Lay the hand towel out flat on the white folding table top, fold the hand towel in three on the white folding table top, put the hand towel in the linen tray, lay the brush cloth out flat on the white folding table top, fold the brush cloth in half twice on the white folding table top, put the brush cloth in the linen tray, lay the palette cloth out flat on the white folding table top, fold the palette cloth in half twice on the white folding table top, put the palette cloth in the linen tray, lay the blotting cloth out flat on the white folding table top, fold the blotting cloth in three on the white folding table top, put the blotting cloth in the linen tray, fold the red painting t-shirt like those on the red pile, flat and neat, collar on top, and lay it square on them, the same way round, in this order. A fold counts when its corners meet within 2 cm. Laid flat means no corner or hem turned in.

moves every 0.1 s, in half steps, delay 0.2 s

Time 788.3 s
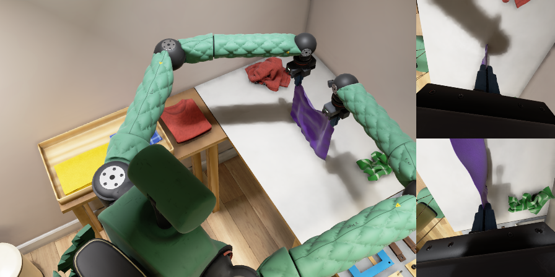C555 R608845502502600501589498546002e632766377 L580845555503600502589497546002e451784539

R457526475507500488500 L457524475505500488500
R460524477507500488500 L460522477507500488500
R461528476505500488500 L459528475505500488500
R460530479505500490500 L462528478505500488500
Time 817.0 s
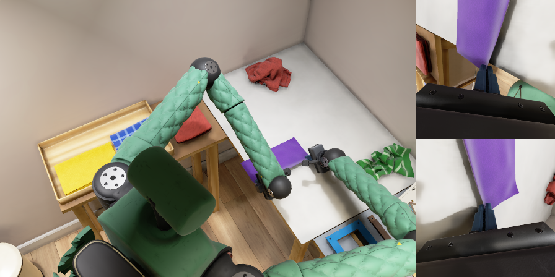C555 R592904503471579554464439570002e640809361 L538904474471579554536561430002e485796526

hold
R498496499499500498514 L498496499500500500514
R498494499499500498512 L498494501500500500512
R496494499 L498494501
L498494499
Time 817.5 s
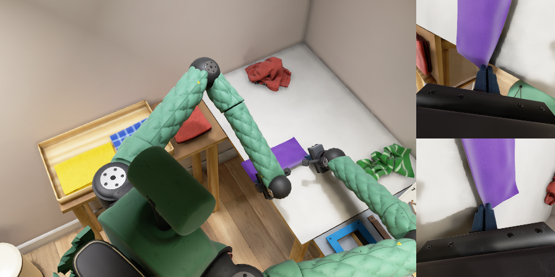C555 R592904503472579554463439570010e640809361 L538904474471579554536561430004e484795526

R496496499
R497494497 L498494499
R502486491 L502488491
R506476484 L507478481
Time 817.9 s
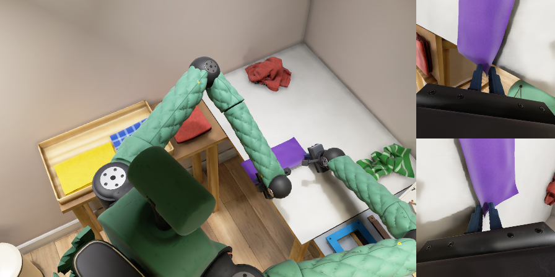C555 R592904503472579554463439570014e640809361 L538903474471579554536561430014e484795527

R510470476 L510474476
R509470474e505494482 L508472479
R510470476 L508472479
R507472483 L507474481
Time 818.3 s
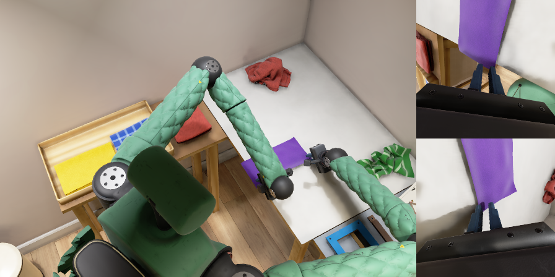C555 R594900500472579554463439570014e641807357 L539900471471579554536561430014e487794525

R501482489 L503482489
hold
R498498499
hold
